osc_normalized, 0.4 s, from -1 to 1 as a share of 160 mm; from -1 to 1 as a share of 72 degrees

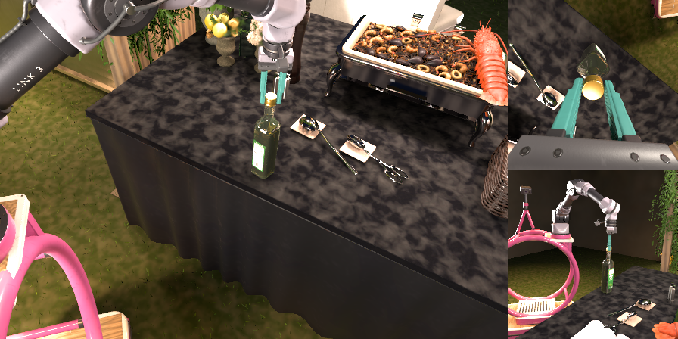R 474 -782 289, 0 0 -100, 25 97 0, 32. Camera -274 -489 890, 63 -22 -74, -27 -96 6

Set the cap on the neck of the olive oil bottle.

[0.000, -0.002, -0.004, 0.000, 0.000, 0.000, 0.46]
